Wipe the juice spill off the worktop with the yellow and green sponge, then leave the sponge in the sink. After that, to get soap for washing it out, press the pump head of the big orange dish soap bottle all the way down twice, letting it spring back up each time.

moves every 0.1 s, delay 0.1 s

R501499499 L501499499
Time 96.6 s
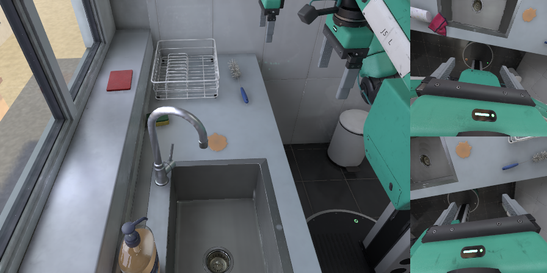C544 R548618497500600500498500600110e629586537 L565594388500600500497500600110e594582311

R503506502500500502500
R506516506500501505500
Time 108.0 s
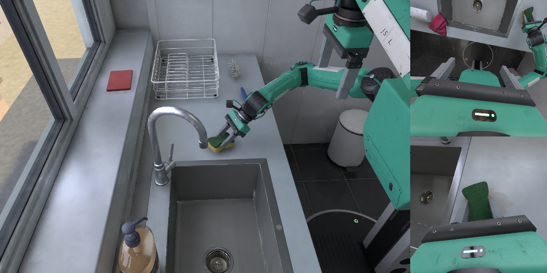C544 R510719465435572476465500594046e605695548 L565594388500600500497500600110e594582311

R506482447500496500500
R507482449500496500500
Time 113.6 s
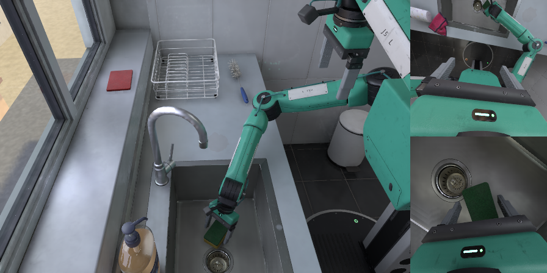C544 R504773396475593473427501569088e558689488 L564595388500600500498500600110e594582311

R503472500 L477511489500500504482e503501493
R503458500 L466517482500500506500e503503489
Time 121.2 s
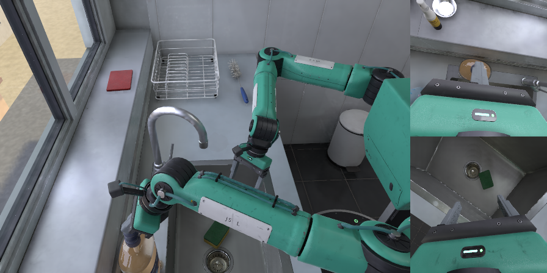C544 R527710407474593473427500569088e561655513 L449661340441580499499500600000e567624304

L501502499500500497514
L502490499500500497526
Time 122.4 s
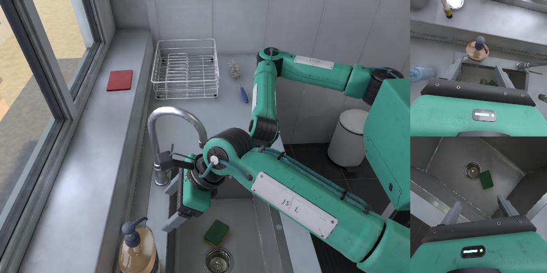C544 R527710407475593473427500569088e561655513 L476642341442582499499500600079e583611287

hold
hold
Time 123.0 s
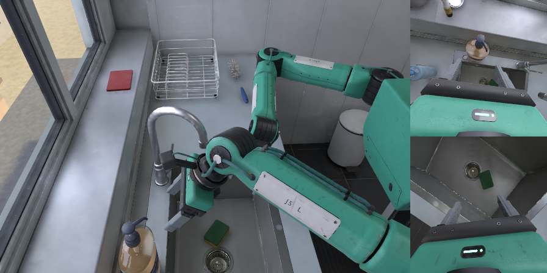C544 R527710407475593473427500569088e561655513 L476642341443582499499500600079e584611287

hold
hold
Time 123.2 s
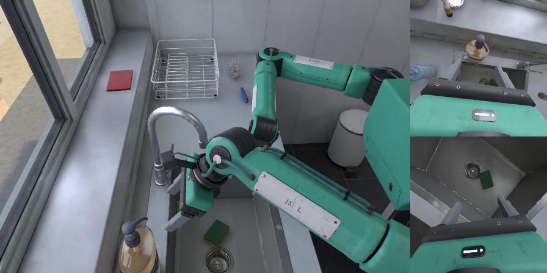C544 R527710407475593473427500569088e561655513 L476642341443582499499500600079e584611287

hold
hold
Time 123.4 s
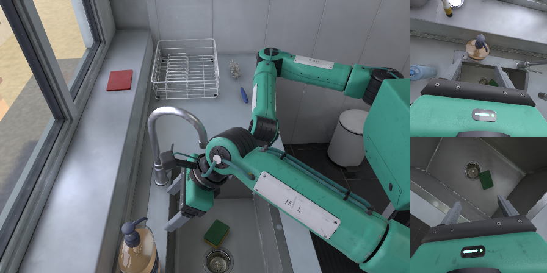C544 R527710407475593473427500569088e561655513 L476642341443582499499500600079e584611287

hold
hold
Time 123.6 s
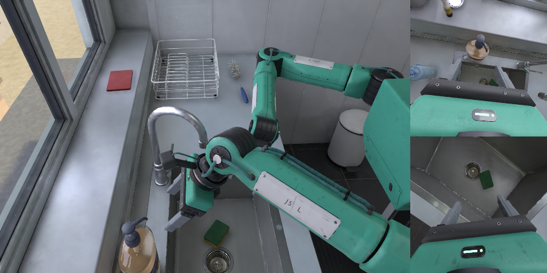C544 R527710407475593473427500569088e561655513 L476642341443582499499500600079e584611287

hold
hold
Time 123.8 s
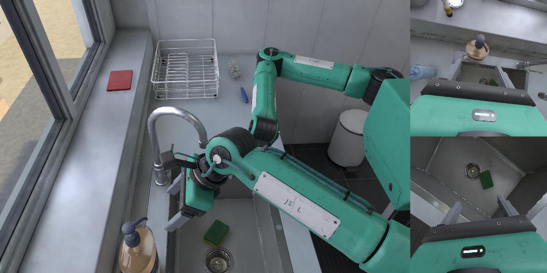C544 R527710407475593473427500569088e561655513 L476642341443582499499500600079e584611287

hold
hold
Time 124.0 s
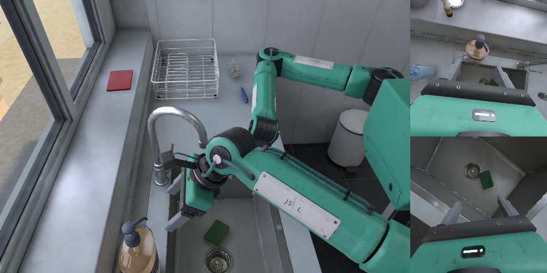C544 R527710407475593473427500569088e561655513 L476642341443582499499500600079e584611287

hold
hold
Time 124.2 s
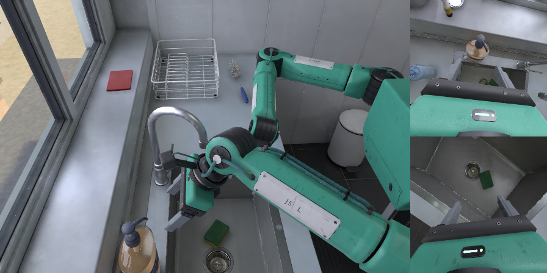C544 R527710407475593473427500569088e561655513 L476642341443582499499500600079e584611287

hold
hold
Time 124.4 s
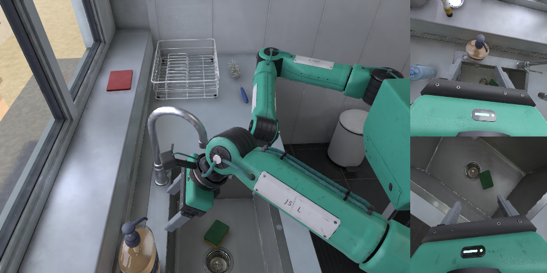C544 R527710407475593473427500569088e561655513 L476642341443582499499500600079e584611287

hold
hold
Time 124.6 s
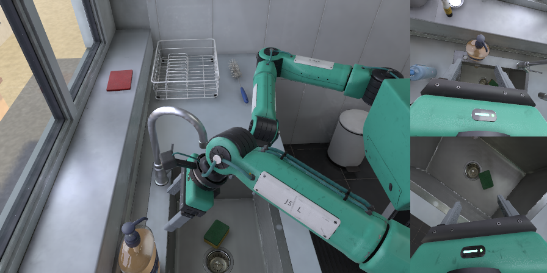C544 R527710407475593473427500569088e561655513 L476642341443582499499500600079e584611287

hold
hold
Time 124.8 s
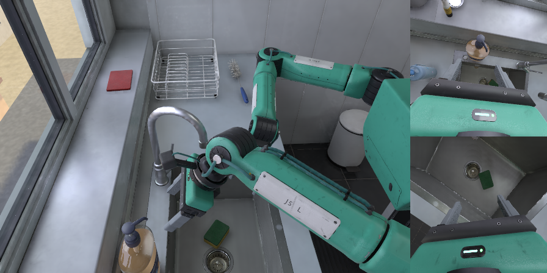C544 R527710407475593473427500569088e561655513 L476642341443582499499500600079e584611287

hold
hold
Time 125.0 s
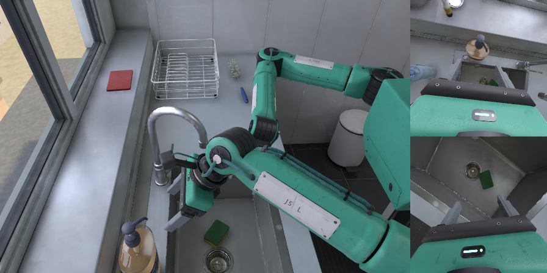C544 R527710407475593473427500569088e561655513 L476642341443582499499500600079e584611287

hold
hold
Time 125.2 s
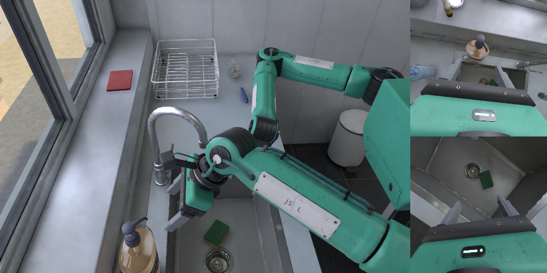C544 R527710407475593473427500569088e561655513 L476642341443582499499500600079e584611287

hold
hold
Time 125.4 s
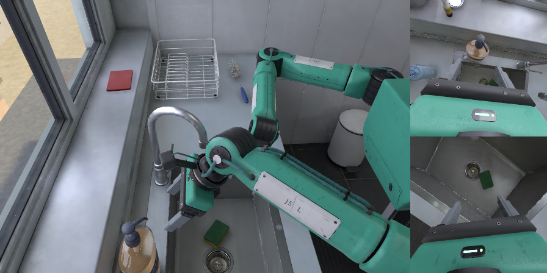C544 R527710407475593473427500569088e561655513 L476642341443582499499500600079e584611287

hold
hold
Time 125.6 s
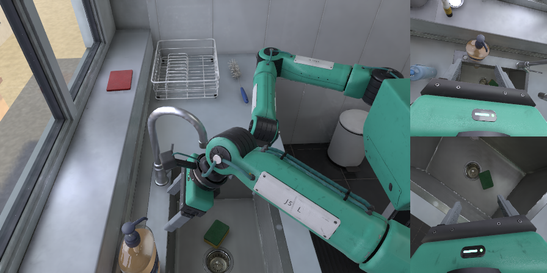C544 R527710407475593473427500569088e561655513 L476642341443582499499500600079e584611287

hold
hold
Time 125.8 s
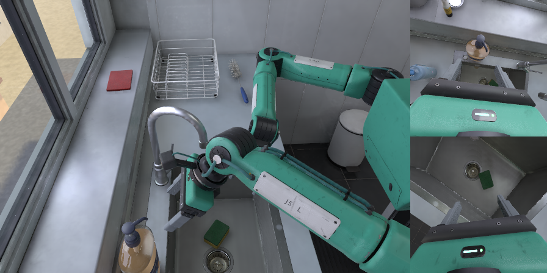C544 R527710407475593473427500569088e561655513 L476642341443582499499500600079e584611287

hold
hold
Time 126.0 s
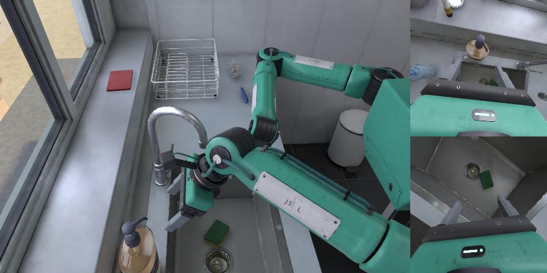C544 R527710407475593473427500569088e561655513 L476642341443582499499500600079e584611287

hold
hold
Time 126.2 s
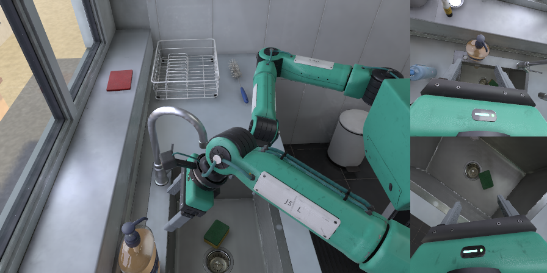C544 R527710407475593473427500569088e561655513 L476642341443582499499500600079e584611287

hold
hold
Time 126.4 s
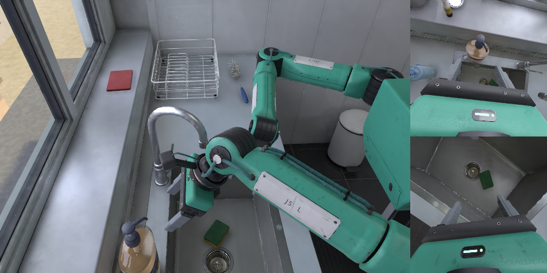C544 R527710407475593473427500569088e561655513 L476642341443582499499500600079e584611287

done
